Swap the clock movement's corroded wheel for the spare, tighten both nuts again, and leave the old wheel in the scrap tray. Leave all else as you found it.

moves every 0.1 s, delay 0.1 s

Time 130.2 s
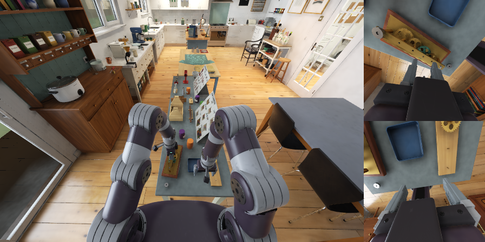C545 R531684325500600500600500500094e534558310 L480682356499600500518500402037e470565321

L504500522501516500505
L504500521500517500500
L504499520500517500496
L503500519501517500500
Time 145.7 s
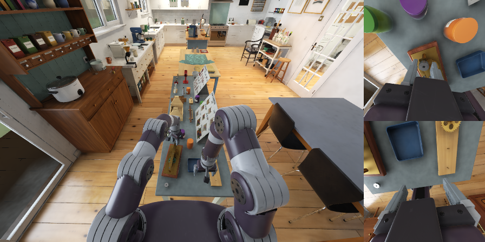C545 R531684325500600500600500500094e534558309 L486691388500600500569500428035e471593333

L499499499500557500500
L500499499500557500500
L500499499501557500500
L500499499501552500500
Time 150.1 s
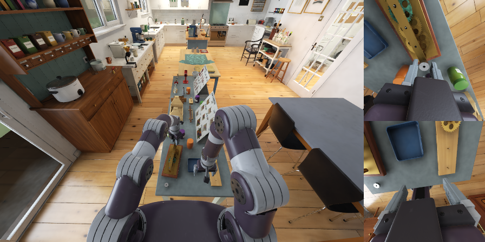C545 R531684325500600500600500500094e534558309 L486691388500600500428500569040e471593333

hold
L500499499500502500500
L500499499500514500500
L500499499500528500500
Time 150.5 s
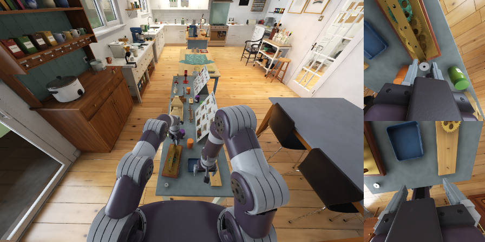C545 R531684325500600500600500500094e534558309 L486691388500600500430500572035e471594333

L500499498500541500500
L500499498500551499500
L499499499500556499500
L499499499500557500500
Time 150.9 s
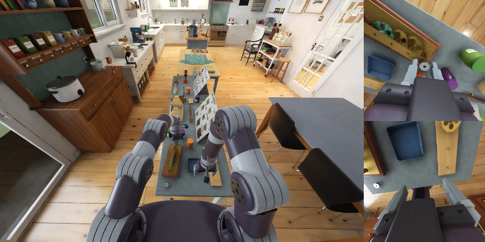C545 R531684325500600500600500500094e534558309 L486691388500600499487501599035e471594333

Re500500500 L499499499500557500500e501498502
L500498499500557500500
L500499499500557500500
L500500499500557500500
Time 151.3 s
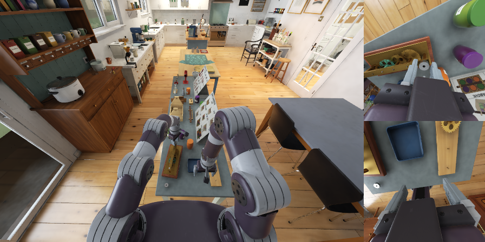C545 R533687325500600500600500500094e537561309 L488694387500600500564500576035e474596333

L499499499500557500500
L499499498500557500500
L500499498500557500500
L500499499500557500500
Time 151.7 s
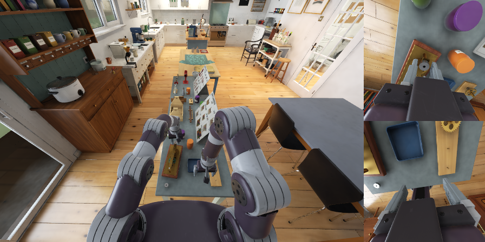C545 R533687325500600500600500500094e537561309 L488694387500600500600500503035e474596333

L500499499500557500500
L499499499500557500500
L500499499500557500500
L500499499500556500500
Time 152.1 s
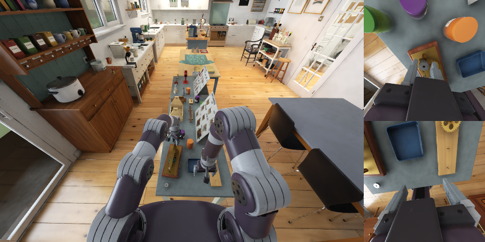C545 R533687325500600500600500500094e537561309 L488694387500600500569500428035e474596333

L500499499500557500500
L499499500500557500500
L500499499500557500500
L500499499500555500500
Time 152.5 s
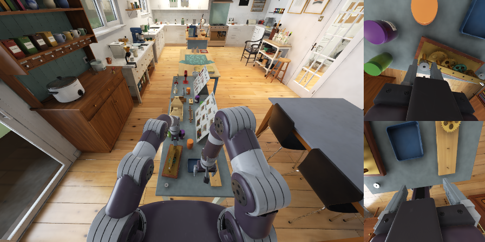C545 R533687325500600500600500500094e537561309 L488694387500600500493500400035e474596333

L500499499501547500500
L500499499501536500500
L500499499500521500500
hold
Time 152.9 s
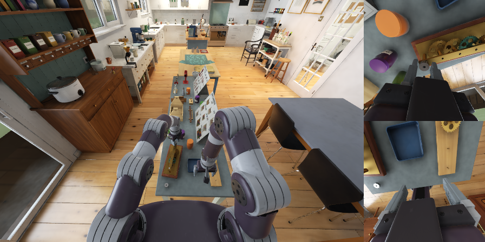C545 R533687325500600500600500500094e537561309 L488694387500600500436500423035e474596333

hold
L499499499500500500486
hold
L500499499
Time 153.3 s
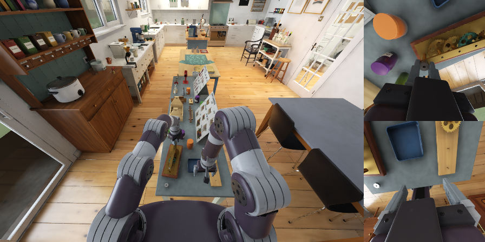C545 R533687325500600500600500500094e537561309 L488694387500600500433500425025e474596333

hold
L500499499501497500496
L500499499501486500500
L500499499500472500500
L500499499500458499500
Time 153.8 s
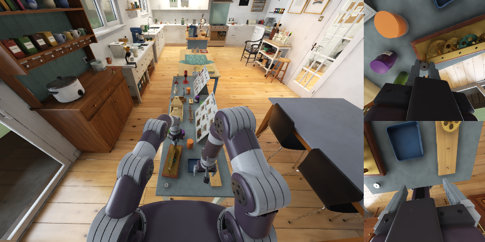C545 R533687325500600500600500500094e537561309 L488694387499600500440500420025e474596333

L500498499500449500500
L500498499500444500500
L500498499500443500500
L500498499500443500500
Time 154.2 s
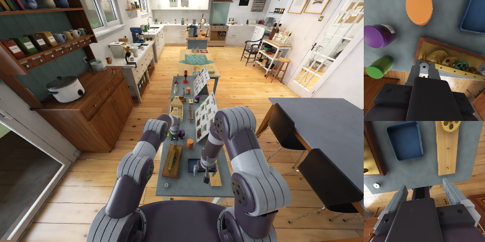C545 R533687325500600500600500500094e537561309 L488694387499600500505500400024e474596332

L500498499500443500500
L500498499500443500500
L500498499500443500500
L500498499501443500500
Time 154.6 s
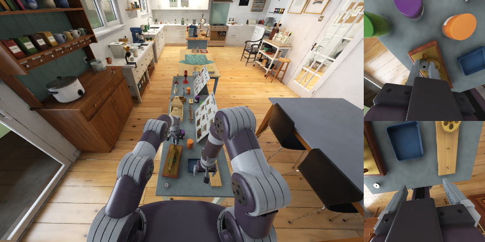C545 R533687325500600500600500500094e537561309 L488694387500600499578500438024e474596333

L500498499501443500500
L500498498500444500500
L500498498500443500500
L500498498500443500500
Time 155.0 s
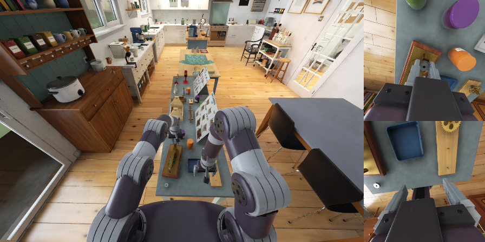C545 R533687325500600500600500500094e537561309 L488694387500600500599501516024e474596332

L500498499500443500500
L500498499500443499500
L501498499500443500500
L501498499500443500500
